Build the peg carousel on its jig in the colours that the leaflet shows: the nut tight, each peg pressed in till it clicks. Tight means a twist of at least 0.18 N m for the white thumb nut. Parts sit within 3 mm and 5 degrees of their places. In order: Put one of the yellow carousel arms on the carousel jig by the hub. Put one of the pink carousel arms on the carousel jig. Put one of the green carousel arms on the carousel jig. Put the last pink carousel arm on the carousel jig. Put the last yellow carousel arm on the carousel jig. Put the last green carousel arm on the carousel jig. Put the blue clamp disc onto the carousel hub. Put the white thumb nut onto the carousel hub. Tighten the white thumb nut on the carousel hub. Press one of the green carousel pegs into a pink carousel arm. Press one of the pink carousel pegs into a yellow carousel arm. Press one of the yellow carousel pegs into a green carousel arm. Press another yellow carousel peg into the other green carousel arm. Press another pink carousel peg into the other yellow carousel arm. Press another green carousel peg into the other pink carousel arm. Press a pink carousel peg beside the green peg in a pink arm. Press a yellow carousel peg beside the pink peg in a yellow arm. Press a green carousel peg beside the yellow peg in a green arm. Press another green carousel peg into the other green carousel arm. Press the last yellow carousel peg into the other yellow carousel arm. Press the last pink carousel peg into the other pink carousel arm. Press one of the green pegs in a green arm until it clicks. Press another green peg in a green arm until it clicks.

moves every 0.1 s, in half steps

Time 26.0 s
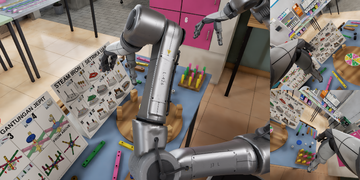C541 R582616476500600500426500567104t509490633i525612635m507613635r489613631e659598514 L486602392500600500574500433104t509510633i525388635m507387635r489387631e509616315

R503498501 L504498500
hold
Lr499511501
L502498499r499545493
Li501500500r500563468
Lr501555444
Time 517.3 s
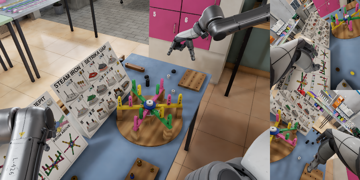C541 R552635472500600500411500546073t509490633i516612634m506547580r489543571e656563434 L427638351500600500507500400032t515473634i525425635m507425635r489456571e463591245

R497500497501498498500t500504501i500498501
R488500496500496500500t501507501i500494501
R475502493500490500500t501510501i500491501
R465502490500484500500t502510500i500490500
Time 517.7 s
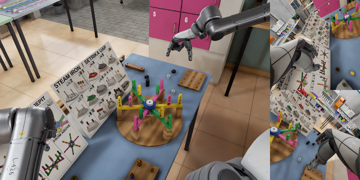C541 R548636471500600500410500543063t510497634i516605636m506547580r489543571e654564435 L428638351500600500507500400032t515473634i525425635m507425635r489456571e463591245

R456504485500478500500t502509500i500490500
R451504484500474500500t501509500i500490500e455518515
R449504484500470500500t502509500i500490500e451524517
R449506487500466503500t502510500i500490500e451534519
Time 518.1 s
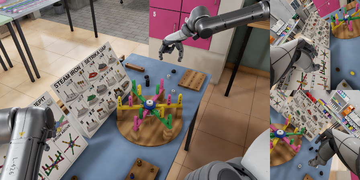C541 R537637468501600500403501524045t512508634i516592636m506547580r489543571e644568438 L427638351500600500507500400032t515473634i525425635m507425635r489456571e463590245

R452506487500466503500t502509500i500489500
R452506487500466500500t502509500i500489500
R454506486500466500500t501509500i500489500
R454504486499466502500t501507500i500489500
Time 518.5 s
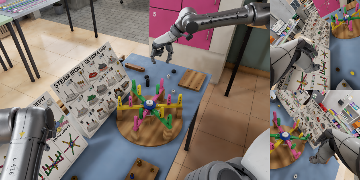C541 R526639465501600500400501498027t513520634i516579636m506547580r489543571e634577441 L428638351500600500507500400032t515473634i525425635m507425635r489456571e464591245

R456504488500468500500t501507500i500494500
R456506485500468500500t501508500i500494500
R454506484502466501500t500501499i500496499
R451506484500466503500t500509498i501486497m500500498r500501499e422536491
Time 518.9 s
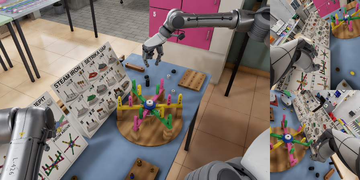C541 R515640462501600501404501472015t515528634i517571636m507547580r489543571e621586443 L427638351500600500507500400032t515473634i525425635m507425635r489456571e464591245

R445508482499468502500t500501500i500498500m500499500r500500501
R441510481500468500500t500502501r500500501
R439522479500474500500t500501501m500500501r500500501
R441534481500480500500t500505499i500495499r500500499
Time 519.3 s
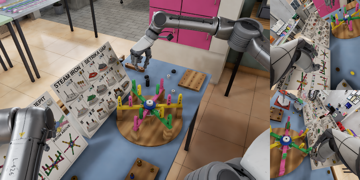C541 R502644458500600499413500450011t515530634i517568635m507547580r489543572e601594438 L427638351500600500507500400032t515473634i525425635m507425635r489456571e464591245

R456538485t500502500i499501500r500500499
R473538489r500499500
R489528494r500500501
R498518496502500501500i500502500e485508493
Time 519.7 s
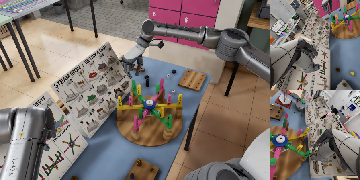C541 R494652456501600499415500447009t515532634i516568635m507547580r489543571e591600434 L427638351500600500507500400032t515473634i525425635m507425635r489456571e464591245

R503518497
R503522500
R503524500
R504522498
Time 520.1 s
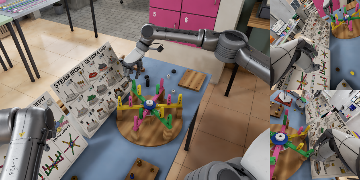C541 R494657456500600500416500446010t515532634i517569635m507547580r489543572e591603434 L427638351500600500507500400032t515473634i525425635m507425635r489456571e464591245

R504518498
R504512498
R504508495
R504506498
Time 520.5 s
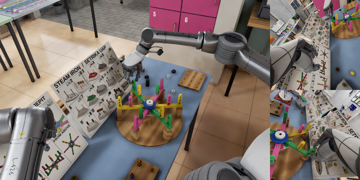C541 R494660456500600500416500446010t515532634i517569635m507547580r489543572e591605434 L428638351500600500507500400032t515473634i525425635m507425635r489456571e464591245

hold
R504500498
hold
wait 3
R504496498
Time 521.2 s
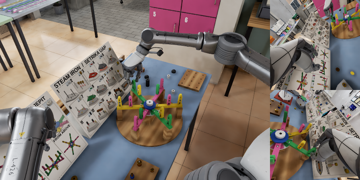C541 R494661456500600500416500446010t515532634i517569635m507547580r489543572e591605434 L427638351500600500507500400032t515473634i525425635m507425635r489456571e464591245

R505496497
hold
hold
hold
Rt501504500i500498500
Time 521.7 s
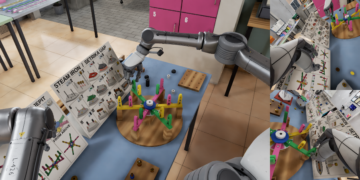C541 R494661456500600500416500446010t515532634i517569635m507547580r489543572e592605435 L428638351500600500507500400032t515473634i525425635m507425635r489456571e464591245

Rt501505500i500496500
Rt501505500
Rt501505500i500496500
Rt501504500i501496500
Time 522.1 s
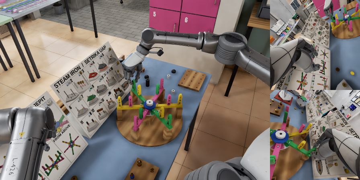C541 R494661456500600500416500446002t516537634i517564635m507547580r489543572e592605435 L428638351500600500507500400032t515473634i525425635m507425635r489456571e464591245

Rt501504500i501496500
Rt500502499i500498499
Rt501508497i501493497m500500498r500500498
Rt501513495i501488495m500500496r500500497
Rt501514495i502487495r500500497
Rt501513496m500500497r500500497
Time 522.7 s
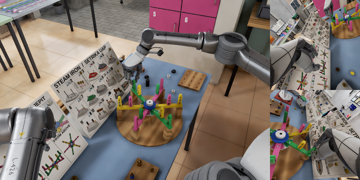C541 R494661456500600500416500446000t517539634i517563635m507547578r489543570e592605434 L427638351500600500507500400032t515473634i525425635m507425635r489456571e464591245

Rt501513496m500500497r500500497
Rt501513496i502488496m500500497r500500497
Rt501513496m500500497r500500497
Rt501513496m500500497r500501497
